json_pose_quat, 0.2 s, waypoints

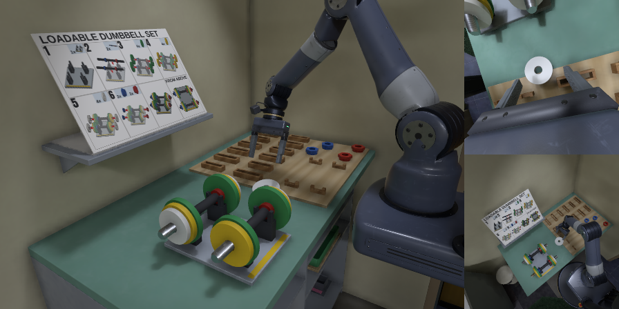R 493 -66 120, 0 40 -91, 100 0 0, 88. Base. Camera 28 791 517, 53 -76 -37, -83 -56 -3
{"arm": {"position": [0.493, -0.066, 0.120], "rotation": [0.146, -0.693, -0.691, -0.146], "gripper": 0.088}, "base": [0.000, 0.000, 0.000]}

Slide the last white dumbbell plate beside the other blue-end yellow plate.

{"arm": {"position": [0.489, -0.063, 0.105], "rotation": [0.189, -0.684, -0.679, -0.189], "gripper": 0.101}}
